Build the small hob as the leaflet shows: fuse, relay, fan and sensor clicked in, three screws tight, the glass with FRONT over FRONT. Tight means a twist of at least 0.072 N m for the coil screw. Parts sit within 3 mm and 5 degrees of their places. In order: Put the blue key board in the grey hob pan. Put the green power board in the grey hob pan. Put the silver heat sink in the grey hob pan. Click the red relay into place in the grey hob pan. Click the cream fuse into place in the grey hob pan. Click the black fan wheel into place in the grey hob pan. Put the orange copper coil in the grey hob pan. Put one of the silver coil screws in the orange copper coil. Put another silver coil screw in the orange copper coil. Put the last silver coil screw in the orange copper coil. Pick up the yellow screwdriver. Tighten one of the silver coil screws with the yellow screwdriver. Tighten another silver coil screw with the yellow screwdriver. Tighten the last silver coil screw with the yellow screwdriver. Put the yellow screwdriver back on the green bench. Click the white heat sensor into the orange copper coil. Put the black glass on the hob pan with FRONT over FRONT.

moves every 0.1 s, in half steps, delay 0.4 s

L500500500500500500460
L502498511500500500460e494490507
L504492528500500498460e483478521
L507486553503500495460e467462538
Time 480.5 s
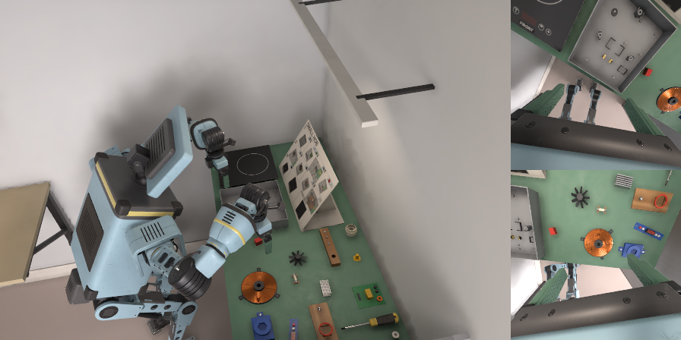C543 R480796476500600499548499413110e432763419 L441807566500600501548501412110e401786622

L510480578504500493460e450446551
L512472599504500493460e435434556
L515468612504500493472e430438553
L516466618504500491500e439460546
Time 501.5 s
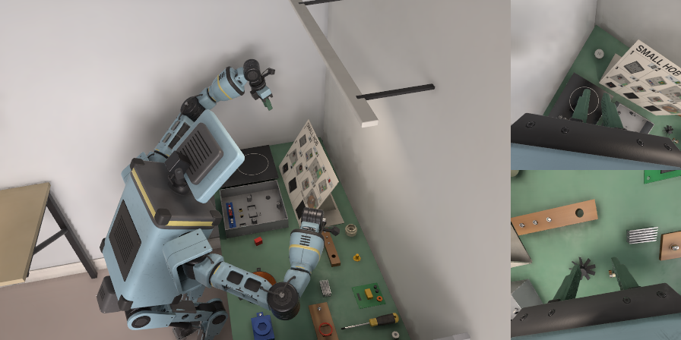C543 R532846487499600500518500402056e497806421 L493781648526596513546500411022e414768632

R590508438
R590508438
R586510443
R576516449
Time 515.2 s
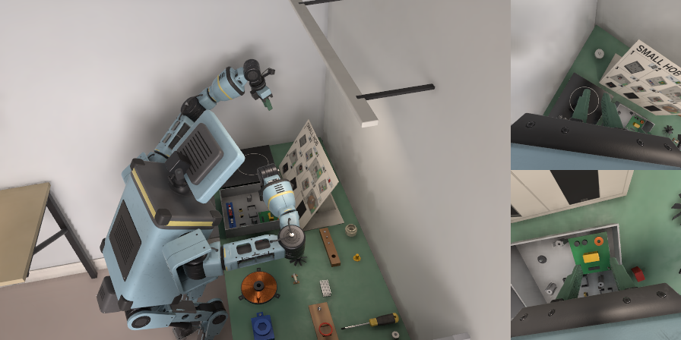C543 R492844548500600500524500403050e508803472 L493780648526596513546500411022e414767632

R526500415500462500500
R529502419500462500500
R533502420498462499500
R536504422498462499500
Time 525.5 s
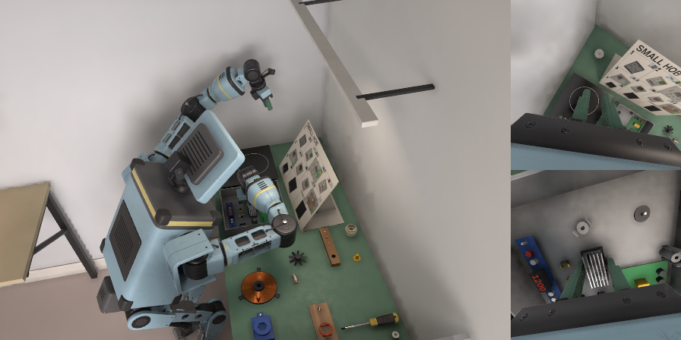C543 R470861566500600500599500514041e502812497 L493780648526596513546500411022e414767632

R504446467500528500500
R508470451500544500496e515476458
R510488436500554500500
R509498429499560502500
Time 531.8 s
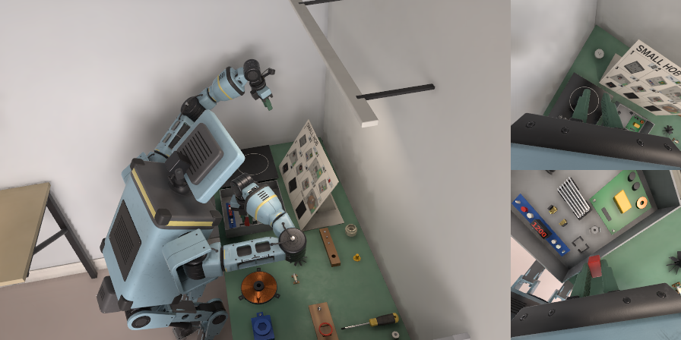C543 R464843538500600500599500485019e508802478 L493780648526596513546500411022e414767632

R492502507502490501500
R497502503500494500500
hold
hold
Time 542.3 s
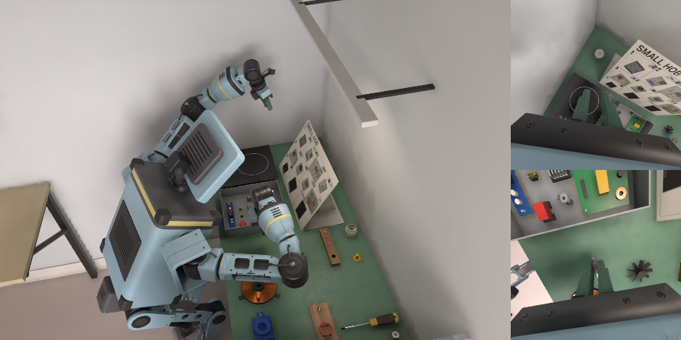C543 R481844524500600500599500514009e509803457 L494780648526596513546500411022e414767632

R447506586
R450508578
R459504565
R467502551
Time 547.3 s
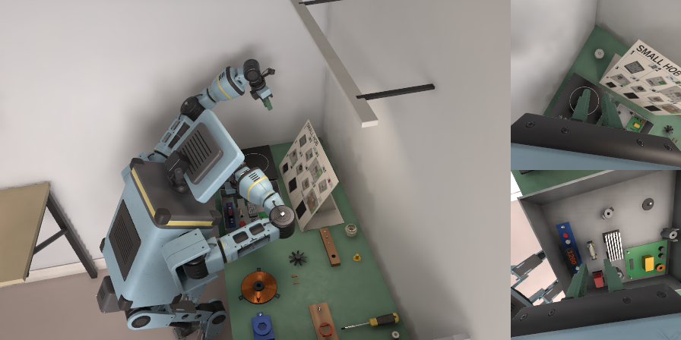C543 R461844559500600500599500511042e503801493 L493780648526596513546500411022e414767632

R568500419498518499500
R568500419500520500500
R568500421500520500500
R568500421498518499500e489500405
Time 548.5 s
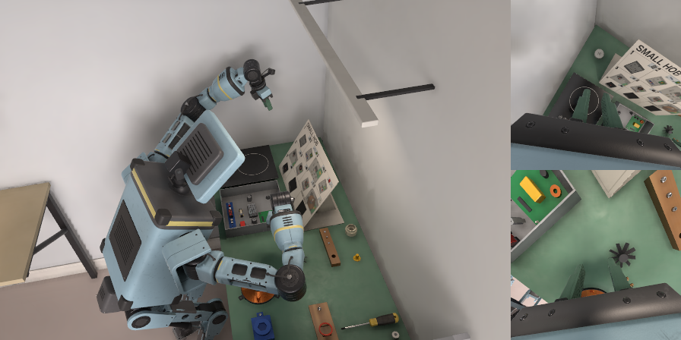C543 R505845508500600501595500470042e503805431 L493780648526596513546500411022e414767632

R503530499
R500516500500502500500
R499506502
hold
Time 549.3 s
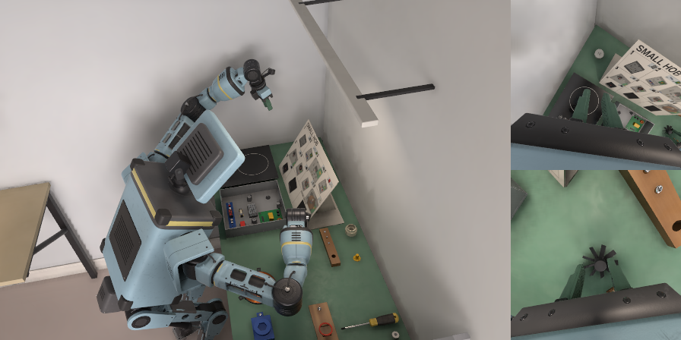C543 R514858503500600500593500463042e501810428 L493780648526596513546500411022e414767632

R507518485
R505520489500498500500
R502518496
hold
R500504500
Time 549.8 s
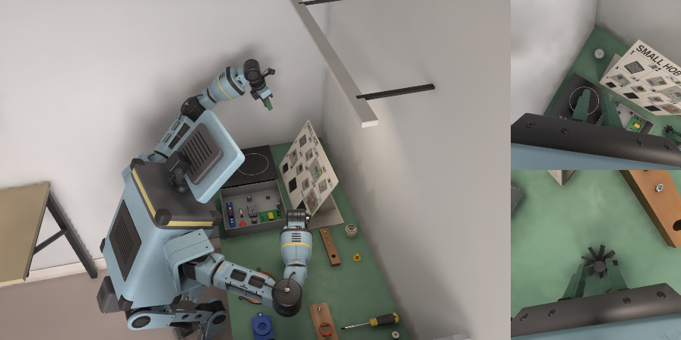C543 R515860501500600500593500463036e500811426 L493780648526596513546500411022e414767632

hold
R500500500500500500464
hold
hold
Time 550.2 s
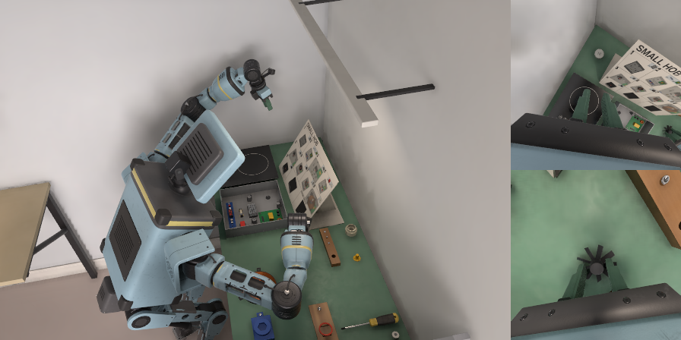C543 R515862501500600500593500463036e500811426 L493780648526596513546500411022e414767632

hold
R500492500
R500480500
R500466500e501480498
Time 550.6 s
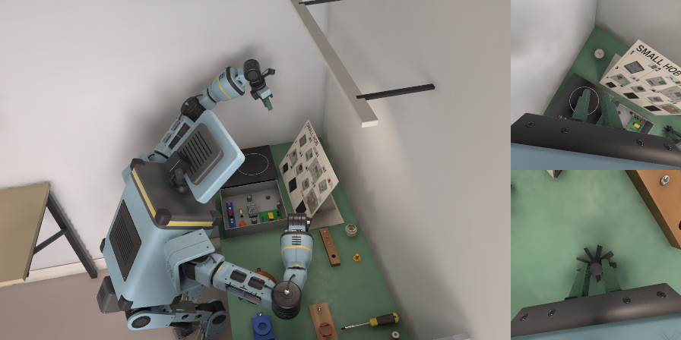C543 R515862500500600500593500463022e500812426 L493780648526596513546500411022e414767632

R500456500
R500456500
R500468500
R502482501
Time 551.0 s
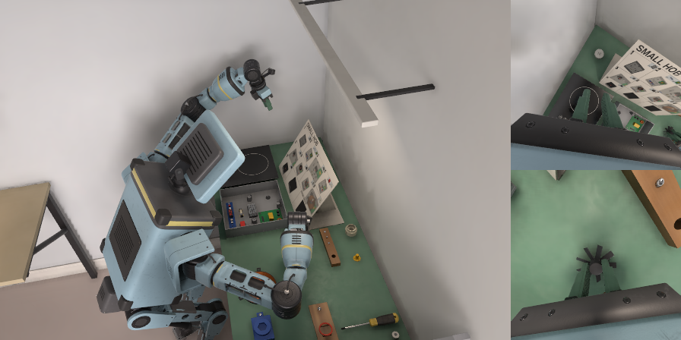C543 R515858501500600500593500463022e500809426 L493780648526596513546500411022e414767632

hold
hold
hold
hold
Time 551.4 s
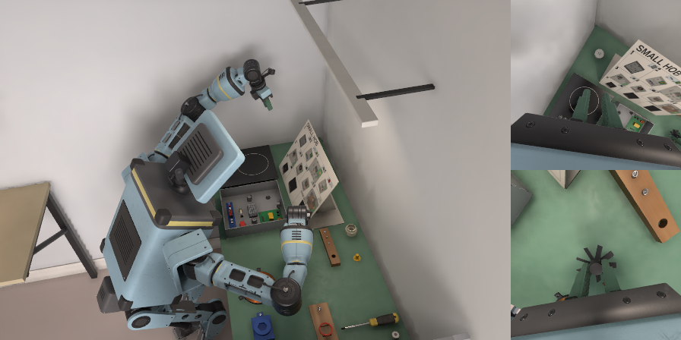C543 R515851501500600500593500463022e500807426 L493780648526596513546500411022e414767632

hold
R491486505500502500500
R480470510500504500500
R469460519498506499500
R460460525498506499500
R457474540500506500500
R459492554502506501500
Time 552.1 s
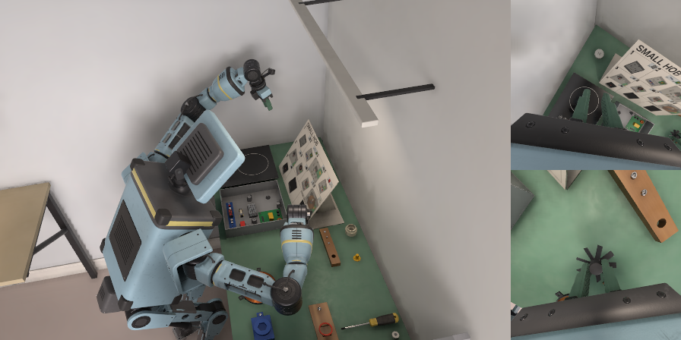C543 R514849501500600500593500462022e501806427 L494780648526596513546500411022e414767632

R467500575500508500500e524490573
R474502594500508500500e525492593
R477502602500508500500e521496602
R476504604502508501500e513498605
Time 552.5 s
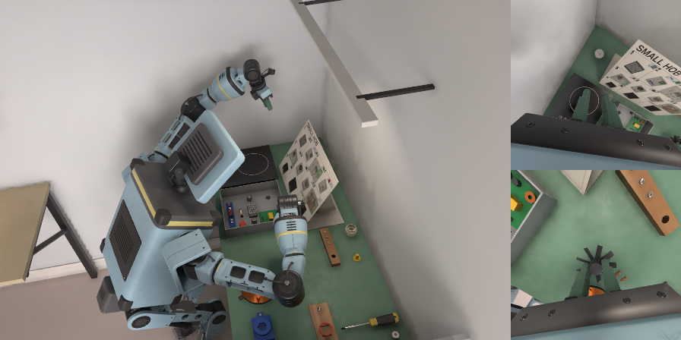C543 R505842508500600500591500458022e504803436 L493780648526596513546500411022e414767632

R478502604503510499500e506494602
R479504603500510500500e498492603
R478504604500508500500
R478502604503508499500
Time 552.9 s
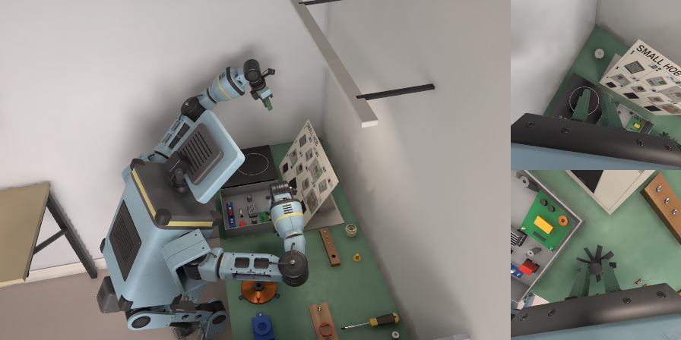C543 R500842529500600499588500453022e509802457 L494780648526596513546500411022e414767632

R476502604503508499500
R477504602501508498500
R479504598501508498500e465492594
R482502591503508499500e462490586
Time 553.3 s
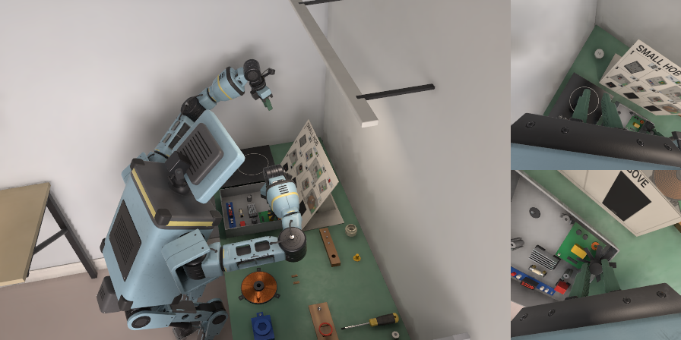C543 R495843552500600499585500447022e507801480 L493780648526596513546500411022e414767632

R485500575502508501500e464494567
R488502559
R493502539501502498500
R495502524501502498500
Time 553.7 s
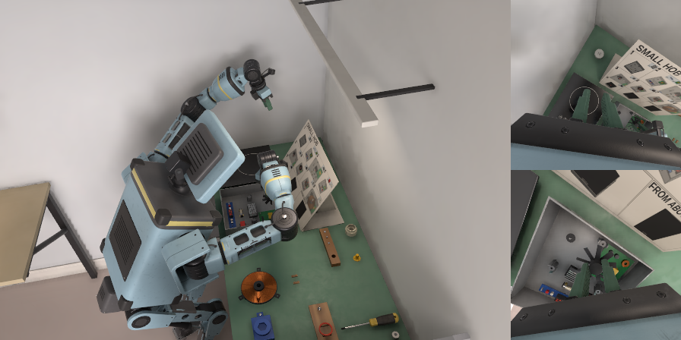C543 R490844573500600499581500441022e500800501 L493780648526596513546500411022e414767632

hold
hold
R500500500
hold
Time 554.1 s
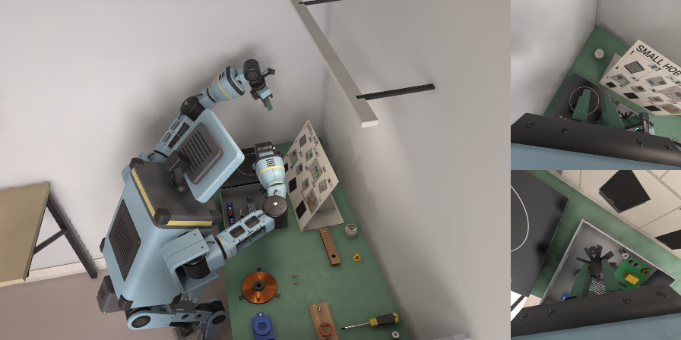C543 R488844585500600500579500439022e494799510 L493780648526596513546500411022e414767632

hold
hold
R500516500
R502532501
R502544501
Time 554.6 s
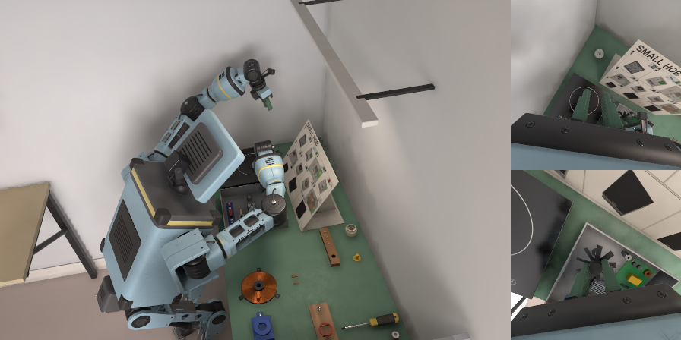C543 R488844586500600500579500438022e494799510 L493780648526596513546500411022e414767632

R502544501
R500538500
R500526500
R500522500
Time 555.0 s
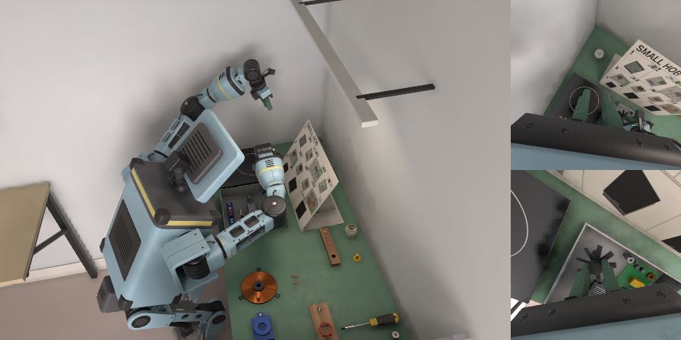C543 R488850586500600500579500438022e494803510 L493780648526596513546500411022e414767632

R500520500
R500516500
R500512500
R500512500
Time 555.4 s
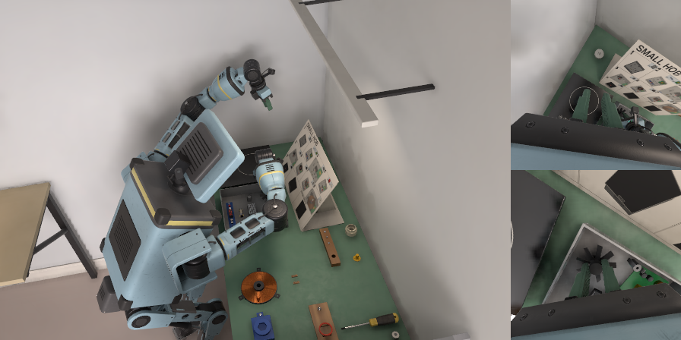C543 R488857586500600500579500438022e494807510 L493780648526596513546500411022e414767632

R500512500
R500512500
hold
hold
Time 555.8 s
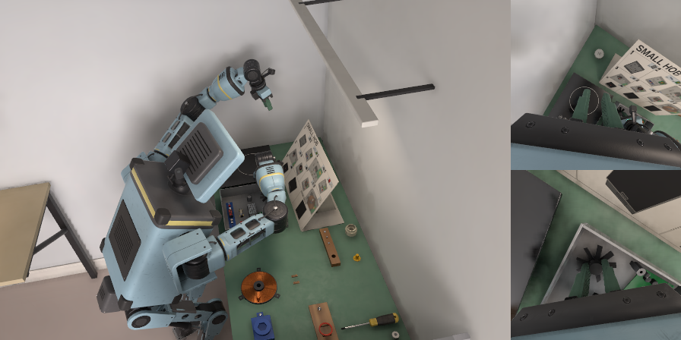C543 R488859586500600500579500438022e494808510 L493780648526596513546500411022e414767632

hold
hold
R500508500
R500504500e501494503
R500500500
R500498500
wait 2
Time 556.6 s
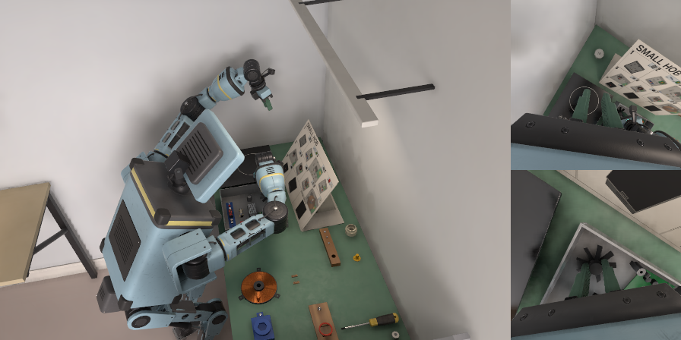C543 R488859586500600500579500438022e495808510 L493780648526596513546500411022e414767632

hold
R500498500500500500514
R500498500500500500511
hold
hold
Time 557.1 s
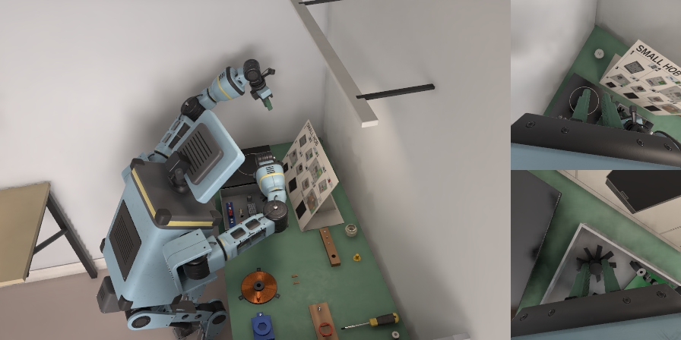C543 R488859586500600500579500438022e495807510 L493780648526596513546500411022e414767632

R500490500
R500474500
R502456496
R501440489
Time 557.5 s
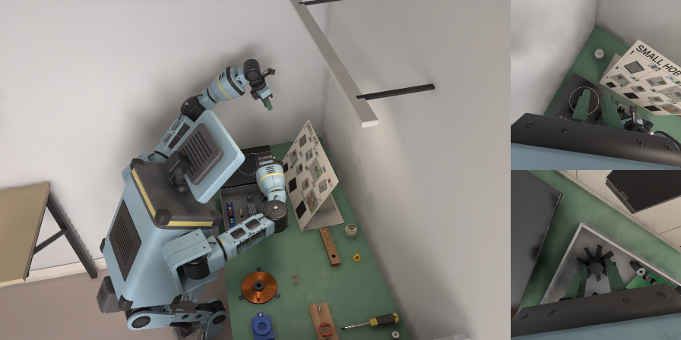C543 R488859586500600500579500438033e495807510 L493780648526596513546500411022e414767632

R502438472500504500526
R502456448500506500500
R501474426500508500500e536484433
R503490409499510502500
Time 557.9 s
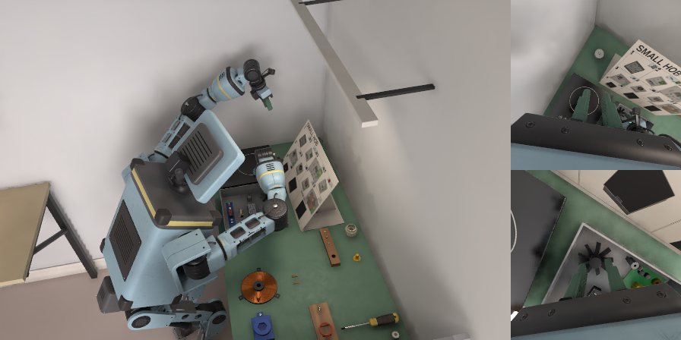C543 R488850585500600500579500438033e495803509 L493780648526596513546500411022e414767632

R503498398499510502500
R504502396499510502500
R504502396497510501500
R502502395497510501500e520502401
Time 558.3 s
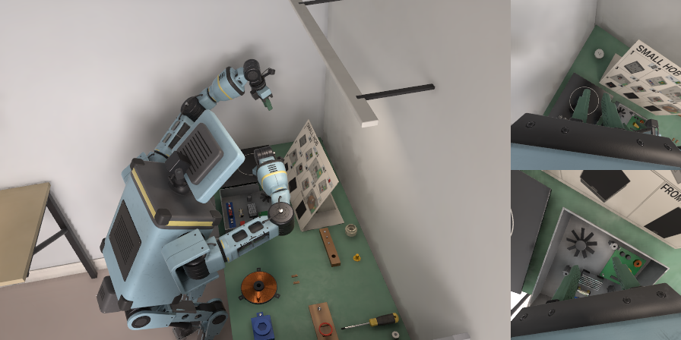C543 R489843570500600501575500434059e502799495 L493780648526596513546500411022e414767632

R502502395499510502500e513500396
R502500395499512502500
R502500395497512501500
R504502396497510501500
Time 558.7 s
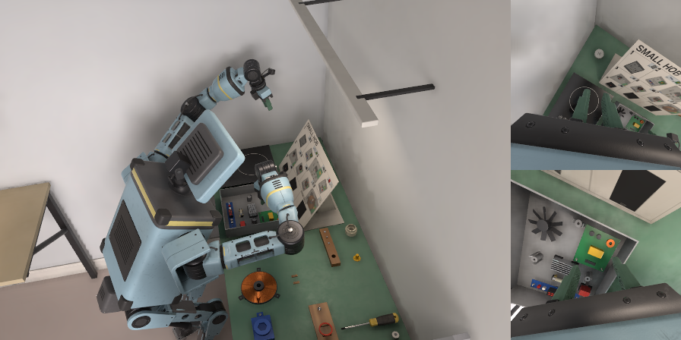C543 R489843547500600500570500428059e508801474 L494780648526596513546500411022e414767632

R504502396499510502500
R505502394499510502500
R504500396500510500500
R504500396500512500500
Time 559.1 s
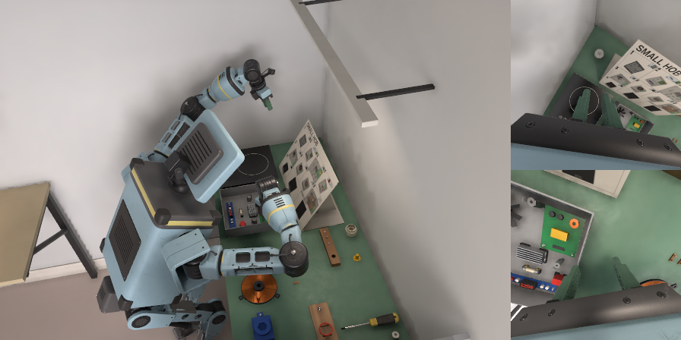C543 R490843525500600500564500423059e508802452 L493780648526596513546500411022e414767632

R502500400497510501500
R502500406497510501500
R504500420500508500500
R504500435500506500500
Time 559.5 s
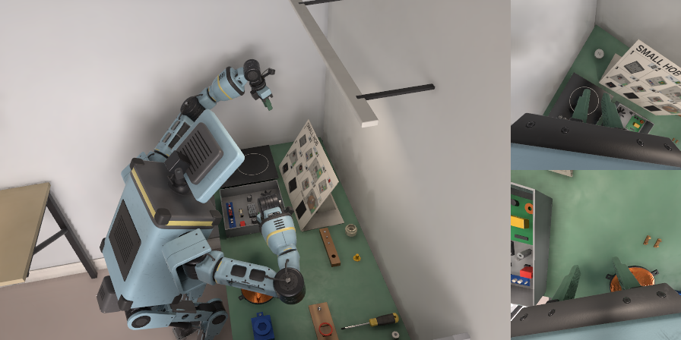C543 R491843502500600501557501418059e501803427 L493780648526596513546500411022e414767632

R502500453497504501500
R501500470497504501500
R500500485
R501500494
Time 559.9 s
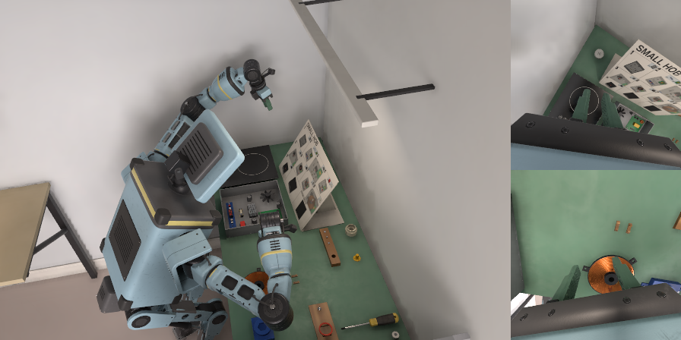C543 R491843484500600501552500415059e489804409 L493780648526596513546500411022e414767632

R501500498500500500500
hold
hold
B498503495
